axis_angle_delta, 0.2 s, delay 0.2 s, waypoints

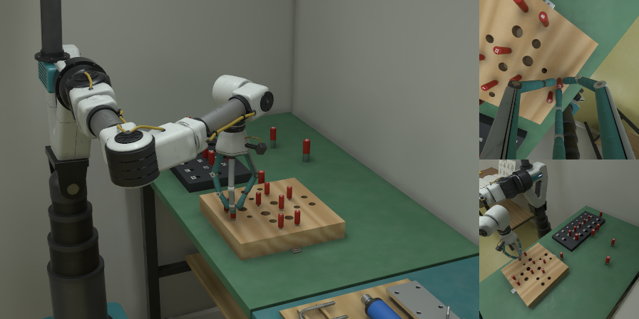R 325 -413 942, -1 -3 -100, -100 -2 1, 17, tips 0 -14 198, 14 7 199, -14 7 199. Base. Camera -356 -1986 1819, 37 84 -40, 91 -41 0

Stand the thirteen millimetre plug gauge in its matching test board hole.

position: 0.5 3.0 4.1; rotation: 0.05 1.00 -0.02 0.1; gripper: 2.1; thumb: 0.0 -0.2 0.0; index: 0.1 0.1 0.0; middle: -0.2 0.1 0.0
base: -0.1 0.0 0.0
